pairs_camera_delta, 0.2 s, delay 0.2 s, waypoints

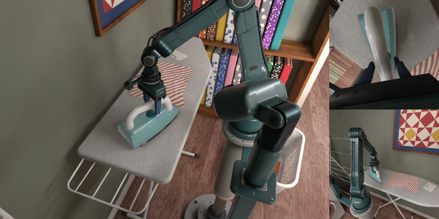R -47 -8 921, 0 74 67, -64 -51 57, 54. Camera 1599, 0 -74 -67

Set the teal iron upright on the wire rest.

position x=+0 y=+0 z=-1 grip=-54
